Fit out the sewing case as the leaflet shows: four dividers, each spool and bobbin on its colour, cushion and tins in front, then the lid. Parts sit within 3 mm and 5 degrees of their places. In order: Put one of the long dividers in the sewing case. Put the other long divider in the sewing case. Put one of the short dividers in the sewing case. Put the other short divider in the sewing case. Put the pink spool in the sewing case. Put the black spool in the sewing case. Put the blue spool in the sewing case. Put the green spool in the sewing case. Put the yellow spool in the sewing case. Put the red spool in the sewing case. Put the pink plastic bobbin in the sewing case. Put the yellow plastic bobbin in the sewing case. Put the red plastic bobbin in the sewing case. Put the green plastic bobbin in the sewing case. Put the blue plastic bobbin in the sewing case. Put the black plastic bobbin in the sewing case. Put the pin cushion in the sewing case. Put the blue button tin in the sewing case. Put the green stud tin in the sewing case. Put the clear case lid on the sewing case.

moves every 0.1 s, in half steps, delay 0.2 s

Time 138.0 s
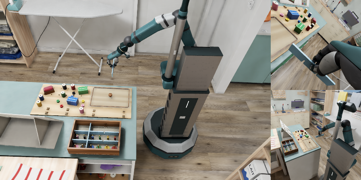C547 R473751544500600500400500497000t514539624i520554625m503553625e578654551

B493501485
R500500500500498500500 B496501490
Rt499514494 B497501495
R501500499500500500500 B493501498
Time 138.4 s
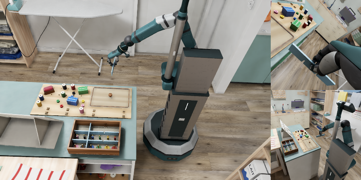C547 R473751546500600500400500501000t514539624i520554625m503553625e578654549

B486501499
B478501501
B470501504
B462500506
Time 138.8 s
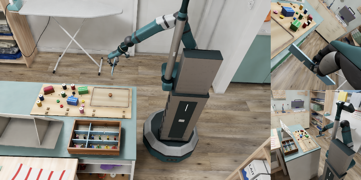C547 R473751543500600500400500503000t514539623i520553625m503553625e579654544

B455500508
B449500507
R500498500 B444500506
B439499506
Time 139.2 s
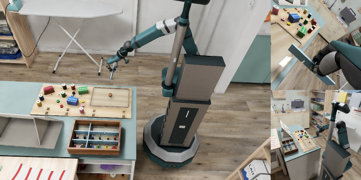C547 R472751525500600500400500503000t514539623i520553625m503553625e578654526

B434499506
B431499505
B428499503
B426498503
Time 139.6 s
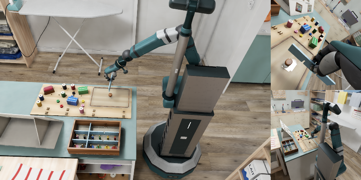C547 R471751498500600500400500503000t514539623i520553625m503553625e576654499

R500500500 B425498502
B425499500
B425499498
B427499499
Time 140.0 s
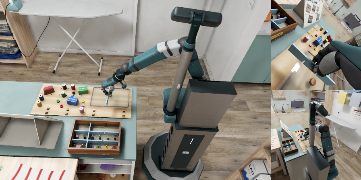C547 R469751466500600500400500502000t514539623i520553625m503553625e575654468

B430499499
B433499497
B436499497
B441499497
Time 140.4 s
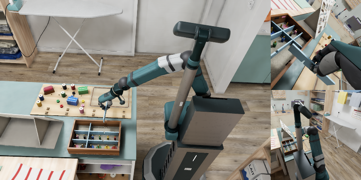C547 R468751437500600500400500502000t514539623i520553625m503553625e573654439

B447499497
B453499497
B460499497
B466499497
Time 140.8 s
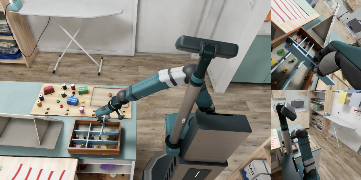C547 R467751415500600500400500502000t514539623i520553625m503553625e572654416

B474499497
B482500497
B490499498
Rt501514495
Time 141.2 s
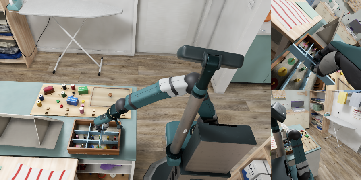C547 R467751404500600500400500503000t514539623i520553625m503553625e572654405

hold
hold
hold
B501500500
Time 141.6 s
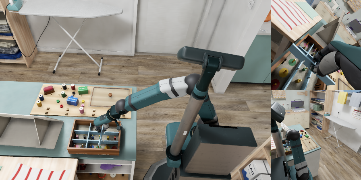C547 R467751404500600500400500503000t514539623i520553625m503553625e572654404

B507500499
B516500499
B521500502
B516500504
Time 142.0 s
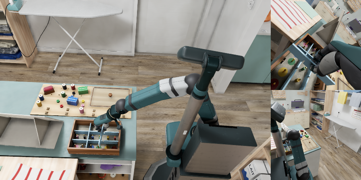C547 R467751407500600500400500504000t514539623i520553625m503553625e572654408

hold
hold
hold
hold
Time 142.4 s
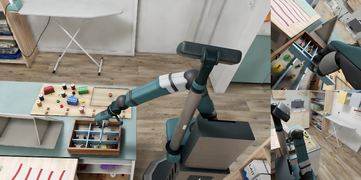C547 R467751410500600500400500503000t514539623i520553625m503553625e572654411

hold
hold
hold
R500500500
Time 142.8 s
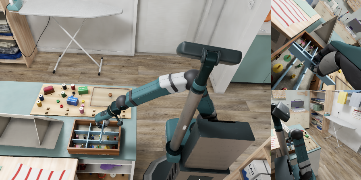C547 R467751410500600500400500503000t514539623i520553625m503553625e572654411

R501506493501496501500
R503512486503494503500
R502522479503492503500
R500528477503492503500
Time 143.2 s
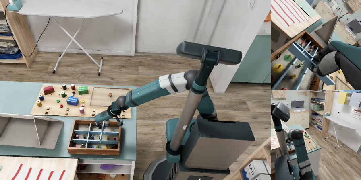C547 R467752409499600501400499501000t514539623i520553625m503553625e572654411

R500526483501494501500
R501518490
R503510497
hold
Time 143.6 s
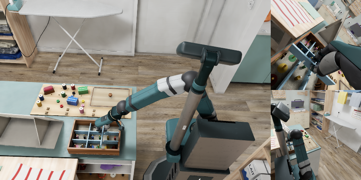C547 R467757406498600502400498497000t514539623i520553625m503553625e570655410

R500500500
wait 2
R501500501
R500502503501498501500
R500506503
R500508503
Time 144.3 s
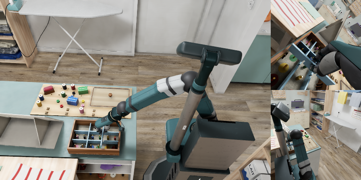C547 R467758406498600502400498497000t514539623i520553625m503553625e570655410

R501508501
R503506500
R503504500
hold
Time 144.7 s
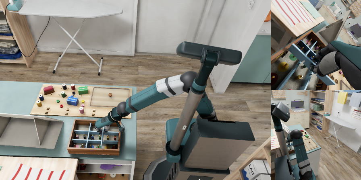C547 R467759407498600503400498496000t514539623i520553625m503553624e569656410

R500500500
hold
hold
R500498500
